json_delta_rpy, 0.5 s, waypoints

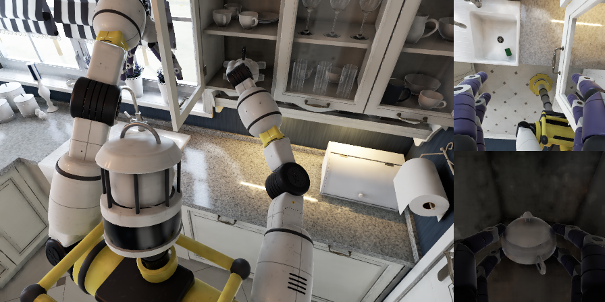R 1071 201 629, 89 34 -31, 36 -93 0, 113, tips 30 -69 234, 29 69 235, -29 59 234, -29 -62 234. L 640 444 722, 0 0 -100, 22 -98 0, 202, tips 29 117 235, 29 -117 234, -29 -117 234, -29 117 234. Camera -166 -345 1206, 68 36 -64, 46 -89 -1

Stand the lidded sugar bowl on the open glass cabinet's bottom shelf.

{"right": {"position": {"x": -0.8, "y": -0.5, "z": -1.7}, "rotation": {"roll": 0.1, "pitch": -0.1, "yaw": 0.0}, "grip": 0.49, "thumb": {"thumb_x": -0.6, "thumb_y": 11.8, "thumb_z": -0.6}, "index": {"index_x": 2.0, "index_y": -20.0, "index_z": -2.0}, "middle": {"middle_x": 2.0, "middle_y": -18.1, "middle_z": -3.1}, "ring": {"ring_x": 2.0, "ring_y": 20.0, "ring_z": -3.0}}, "left": {"position": {"x": -0.3, "y": -0.1, "z": 0.2}}}
